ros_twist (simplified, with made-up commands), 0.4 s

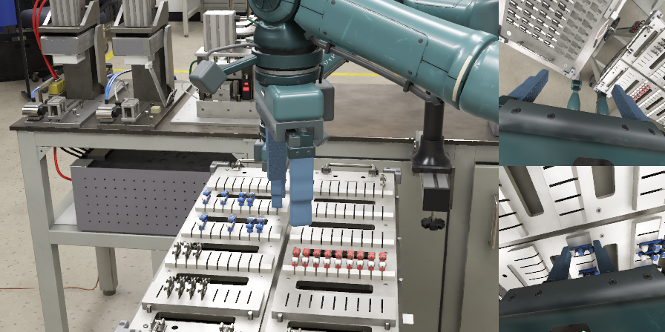R 418 -447 833, 0 0 -100, 32 95 0, 39. L 530 174 1118, 0 0 -100, 0 -100 0, 110. Base. Camera 681 889 1432, -14 -92 -37, -99 16 -2

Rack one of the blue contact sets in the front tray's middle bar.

right_twist: {linear: {x: 0.000, y: -0.002, z: 0.064}, angular: {x: 0.00, y: 0.00, z: 0.00}}
right_gripper: {position: 0.000}
left_twist: {linear: {x: 0.000, y: 0.000, z: 0.000}, angular: {x: 0.00, y: 0.00, z: 0.00}}
left_gripper: {position: 0.110}
cmd_vel: {linear: {x: 0.000, y: 0.000}, angular: {z: 0.000}}
